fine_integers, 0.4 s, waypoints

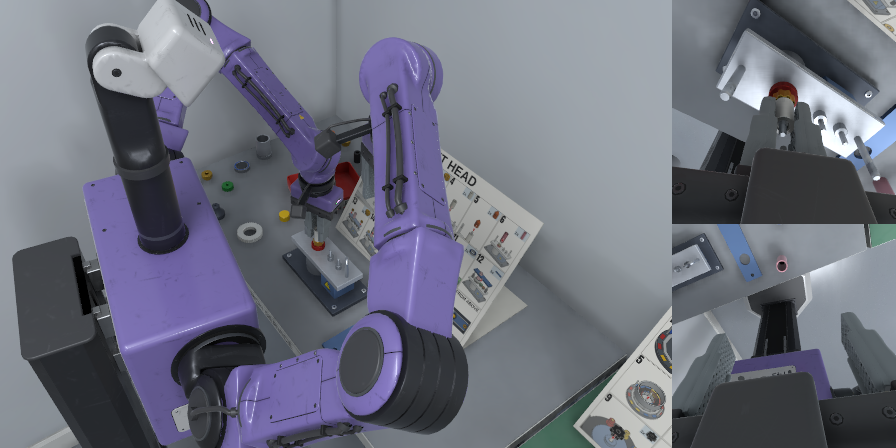R 341 -110 444, 0 0 -100, 0 -100 0, 94. L 357 197 120, 0 0 -100, 55 -83 0, 16. Base. Camera 24 -636 1014, 29 65 -70, 91 -41 0
34107,-10983,44365,-31408,-34,-35,9400,35730,19743,11974,-30055,-9093,-4,1629,0,0,0

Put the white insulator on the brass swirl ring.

34132,-10970,44356,-31408,-34,-32,9400,35747,19747,11864,-30050,-9094,9,3229,0,-3,1
